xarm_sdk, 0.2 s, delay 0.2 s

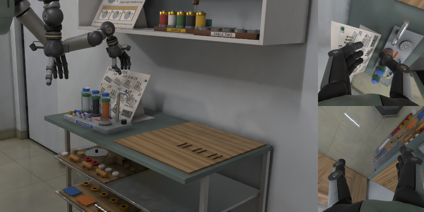R 467 -301 359, 0 0 -100, 0 100 0, 126, tips 0 -75 145, 23 74 147, 0 74 147, -23 74 147. L 638 307 313, 29 27 -92, -40 -84 -37, 38, tips 0 29 145, 23 -27 146, 0 -27 147, -23 -27 146. Base. Camera 945 -1758 614, -5 97 -23, 100 6 2
right.set_servo_cartesian([466.8, -301.2, 358.6, -179.9, -0.1, 180.0])
right.set_gripper_position(850)
right.move_thumb(0.0, -75.3, 145.1)
right.move_index(23.0, 73.7, 146.7)
right.move_middle(0.0, 73.7, 146.7)
right.move_ring(-23.0, 73.7, 146.7)
left.set_servo_cartesian([638.4, 307.5, 312.8, -158.2, -7.7, -28.8])
left.set_gripper_position(255)
left.move_thumb(0.0, 28.8, 144.9)
left.move_index(23.0, -27.3, 146.2)
left.move_middle(0.0, -26.7, 146.8)
left.move_ring(-23.0, -26.7, 146.4)
base.move(0.0, 0.0, 0.0)

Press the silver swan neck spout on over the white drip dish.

right.set_servo_cartesian([468.3, -302.7, 357.6, -179.9, -0.1, 180.0])
right.move_index(23.0, 73.6, 146.8)
right.move_middle(0.0, 73.6, 146.8)
right.move_ring(-23.0, 73.6, 146.8)
left.set_servo_cartesian([659.0, 239.8, 262.2, -169.5, 3.1, -39.9])
left.set_gripper_position(256)
left.move_thumb(0.0, 29.0, 144.9)
left.move_middle(0.0, -26.8, 146.7)
left.move_ring(-23.0, -25.9, 146.3)
base.move(-0.1, 0.1, 0.0)
